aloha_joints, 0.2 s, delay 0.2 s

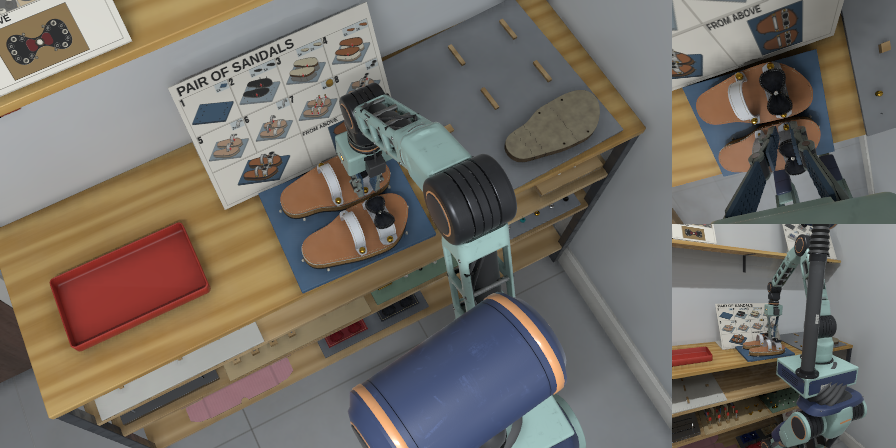R joints 2 18 2 112 -1 50 2, 463 -4 112, 0 0 -100, -3 -100 0, 21. Torso joints 304. Base. Camera -124 277 1428, 38 -13 -92, -44 -90 -5
[0.034, 0.311, 0.028, 1.959, -0.010, 0.871, 0.031, 0.15, 0.304, 0.000, 0.000, 0.000]

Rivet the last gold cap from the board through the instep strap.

[0.035, 0.294, 0.029, 1.941, -0.009, 0.908, 0.030, 0.15, 0.304, 0.000, 0.000, 0.000]
